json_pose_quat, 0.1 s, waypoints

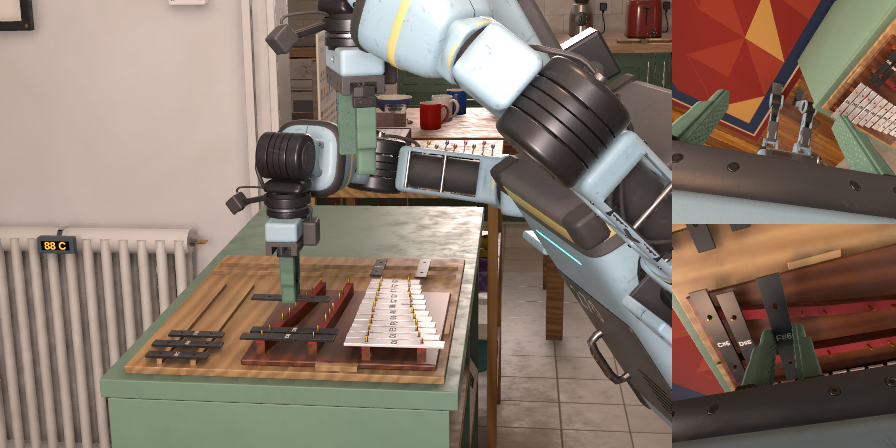R 511 -231 86, 0 -1 -100, -31 -95 1, 19. L 471 146 365, 0 0 -100, 0 -100 0, 110. Base. Camera 679 1368 600, -14 -96 -25, -99 16 -3
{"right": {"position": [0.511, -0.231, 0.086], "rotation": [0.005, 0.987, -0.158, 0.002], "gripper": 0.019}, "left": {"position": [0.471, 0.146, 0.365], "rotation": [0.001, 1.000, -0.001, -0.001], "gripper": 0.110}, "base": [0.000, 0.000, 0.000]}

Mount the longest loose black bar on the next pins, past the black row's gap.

{"right": {"position": [0.493, -0.222, 0.071], "rotation": [0.002, 0.988, -0.152, -0.001], "gripper": 0.000}, "left": {"position": [0.471, 0.146, 0.366], "rotation": [0.000, 1.000, 0.000, 0.000]}}
